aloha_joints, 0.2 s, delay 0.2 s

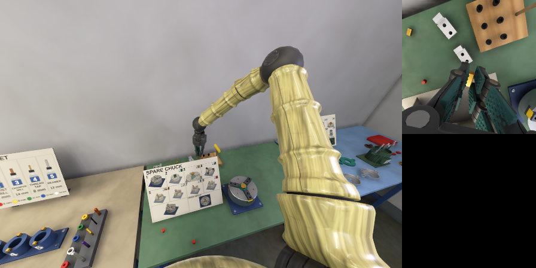R joints 127 28 19 98 130 43 73, 774 -303 197, 0 1 -100, -68 -74 -1, 11. Torso joints 785. Base. Camera 131 -35 832, 76 -33 -57, -40 -92 0
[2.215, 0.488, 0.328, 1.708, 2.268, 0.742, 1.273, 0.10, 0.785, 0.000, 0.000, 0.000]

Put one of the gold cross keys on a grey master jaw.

[2.355, 0.650, 0.190, 1.851, 2.163, 0.731, 1.201, 0.00, 0.785, 0.000, 0.000, 0.000]
